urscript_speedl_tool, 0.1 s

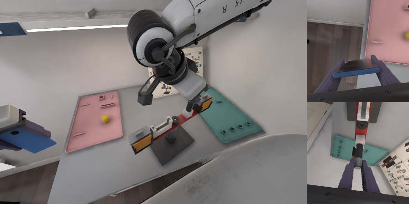R 139 241 262, 56 76 33, -50 -1 87, 18. L -426 351 160, -13 97 20, 84 0 54, 71. Base. Head -25 45. Camera 1363, 0 71 71, 100 0 0

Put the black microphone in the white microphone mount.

speedl(in_tool([0.003, -0.004, -0.001, 0.00, 0.00, 0.00]), a=5) # right
rq_move(254) # right
speedl(in_tool([0.000, 0.000, 0.000, 0.00, 0.00, 0.00]), a=5) # left
rq_move(133) # left
set_base([0.000, 0.000, 0.00])
set_head([0.00, 0.00])
